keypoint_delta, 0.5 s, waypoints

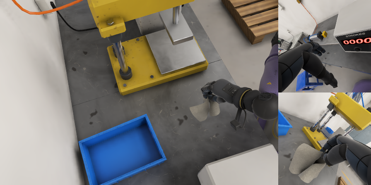R 166 710 336, -20 95 24, -61 -31 73, 0, tips 19 39 102, 26 49 106, 7 49 106. L 460 642 51, 3 100 7, 48 -8 88, 83, tips 17 11 104, 26 -92 107, 7 -92 107. Camera 868, -10 89 45, 99 11 0

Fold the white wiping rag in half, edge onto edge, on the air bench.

R441465466490496513491493513t503527483i500476484m500485493 L499500500502499500502500500
